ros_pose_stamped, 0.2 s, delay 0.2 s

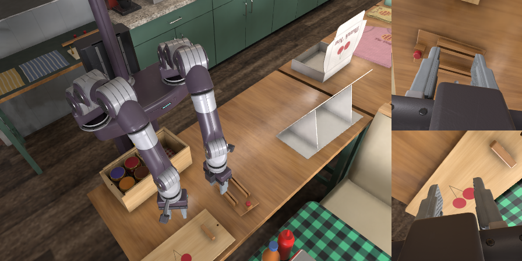R 480 -136 161, 0 0 -100, 61 79 0, 43. L 490 47 166, -1 0 -100, -100 -9 1, 43. Base. Camera 982 -314 1092, -60 36 -71, 60 79 -10
right_pose: {position: {x: 0.4805, y: -0.1361, z: 0.1614}, orientation: {x: -0.320, y: -0.947, z: 0.002, w: 0.001}}
right_gripper: {position: 0.0429}
left_pose: {position: {x: 0.4901, y: 0.0466, z: 0.1658}, orientation: {x: 0.738, y: -0.675, z: -0.002, w: 0.004}}
left_gripper: {position: 0.0434}
base: {forward: 0.0000, left: 0.0000, turn_left: 0.000}

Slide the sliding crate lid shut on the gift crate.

right_pose: {position: {x: 0.5065, y: -0.1081, z: 0.1404}, orientation: {x: -0.196, y: -0.981, z: -0.002, w: -0.001}}
left_pose: {position: {x: 0.5224, y: 0.0892, z: 0.1466}, orientation: {x: 0.741, y: -0.672, z: -0.002, w: 0.001}}
left_gripper: {position: 0.0464}
base: {forward: 0.0001, left: 0.0000, turn_left: 0.000}
